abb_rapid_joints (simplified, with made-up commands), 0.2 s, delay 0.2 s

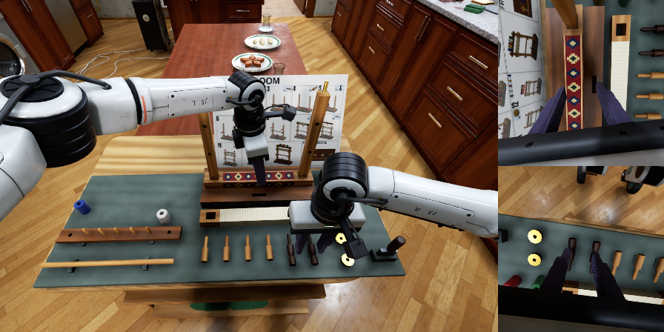R joints 56 40 -77 117 -117 93 72, 363 -142 82, 0 0 -100, -3 100 0, 40. L joints 87 1 -106 55 -81 67 -28, 560 -29 118, 5 -14 -99, -99 -16 -3, 56. Torso joints 406. Base. Head 0 49. Camera 148 0 613, 66 0 -75, 0 -100 0
T_ROB_R: MoveAbsJ [56.1,39.7,-77.0,116.8,-116.9,93.0,71.6], v10, fine, tool0;
T_ROB_R: g_MoveTo 40.4;
T_ROB_L: MoveAbsJ [87.0,1.3,-106.0,55.4,-80.7,67.2,-27.9], v10, fine, tool0;
T_ROB_L: g_MoveTo 56.4;
Set_torso [406.5];
Set_base [0.0,0.0,0.0];
Set_head [-0.1,48.7];

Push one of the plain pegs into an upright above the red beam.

T_ROB_R: MoveAbsJ [56.2,39.7,-76.9,116.9,-116.8,93.1,71.7], v10, fine, tool0;
T_ROB_L: MoveAbsJ [99.8,12.6,-113.4,88.4,-85.4,65.4,21.3], v800, fine, tool0;
T_ROB_L: g_MoveTo 44.2;
Set_torso [405.5];
